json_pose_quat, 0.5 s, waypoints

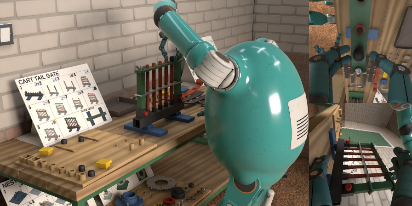R 287 -174 962, 23 95 21, -24 -16 96, 126, tips 0 -75 146, 12 74 147, -12 74 147. L 444 -124 1152, -4 -4 -100, 100 2 -4, 38, tips 0 27 145, 12 -29 147, -12 -26 146. Base. Camera -721 1568 1523, 58 -77 -28, -80 -60 -1
{"right": {"position": [0.287, -0.174, 0.962], "rotation": [0.167, 0.014, 0.628, 0.760], "gripper": 0.126, "thumb": [0.000, -0.075, 0.146], "index": [0.012, 0.074, 0.147], "middle": [-0.012, 0.074, 0.147]}, "left": {"position": [0.444, -0.124, 1.152], "rotation": [0.000, 0.701, 0.713, -0.029], "gripper": 0.038, "thumb": [0.000, 0.027, 0.145], "index": [0.012, -0.029, 0.147], "middle": [-0.012, -0.026, 0.146]}, "base": [0.000, 0.000, 0.000]}

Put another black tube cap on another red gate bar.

{"left": {"position": [0.444, -0.124, 1.160], "gripper": 0.040, "thumb": [0.000, 0.029, 0.145], "middle": [-0.012, -0.028, 0.146]}}
